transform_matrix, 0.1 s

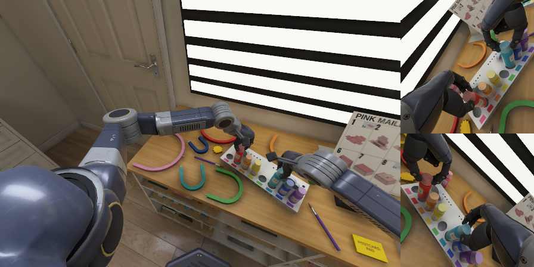R 506 -134 137, 0 -1 -100, 100 5 0, 20, tips 14 28 124, 24 64 125, 6 63 125, -10 41 57, -22 41 52. L 561 34 138, 0 0 -100, -75 66 0, 20, tips 15 -28 124, 24 -63 126, 5 -64 125, -10 -42 57, -22 -41 52. Base. Camera 109 32 656, 64 28 -72, 40 -92 0
right matrix: -0.046 0.999 0.002 0.506 0.999 0.046 -0.008 -0.134 -0.008 0.002 -1.000 0.137; gripper: 0.020; thumb: 0.014 0.028 0.124; index: 0.024 0.064 0.125; middle: 0.006 0.063 0.125; ring: -0.010 0.041 0.057; little: -0.022 0.041 0.052
left matrix: -0.657 -0.754 0.000 0.561 -0.754 0.657 -0.001 0.034 0.001 -0.001 -1.000 0.138; gripper: 0.020; thumb: 0.015 -0.028 0.124; index: 0.024 -0.063 0.126; middle: 0.005 -0.064 0.125; ring: -0.010 -0.042 0.057; little: -0.022 -0.041 0.052
base: 0.000 0.000 0.000

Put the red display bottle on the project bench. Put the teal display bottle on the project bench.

right matrix: -0.087 0.996 0.002 0.506 0.996 0.087 -0.009 -0.134 -0.009 0.001 -1.000 0.181; gripper: 0.004; thumb: 0.017 0.048 0.117; index: 0.022 0.052 0.121; middle: 0.006 0.055 0.122; ring: -0.011 0.043 0.056; little: -0.021 0.041 0.051
left matrix: -0.634 -0.773 0.000 0.562 -0.773 0.634 -0.001 0.034 0.001 -0.001 -1.000 0.186; gripper: 0.005; thumb: 0.016 -0.049 0.117; index: 0.022 -0.053 0.122; middle: 0.006 -0.054 0.121; ring: -0.010 -0.043 0.056; little: -0.021 -0.041 0.052
